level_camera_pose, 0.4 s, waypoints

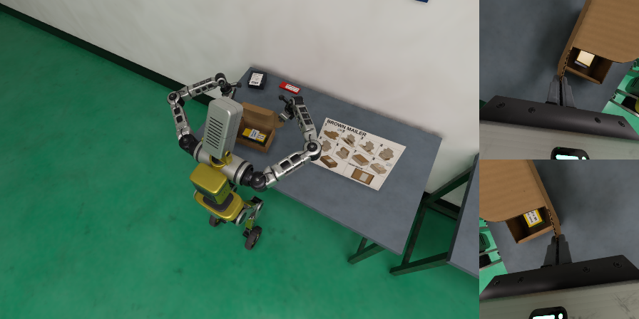R 134 1273 972, -32 93 18, 62 6 78, 2. L -141 1273 1107, 34 93 -14, -24 -6 -97, 2. Base. Camera 1459, -8 87 49, 100 9 0
R534818493468593518562506578002 L465818527534593486476494403002 B500500500

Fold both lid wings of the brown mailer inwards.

R528818489485594530595504532000 L465818520533594507532496405000
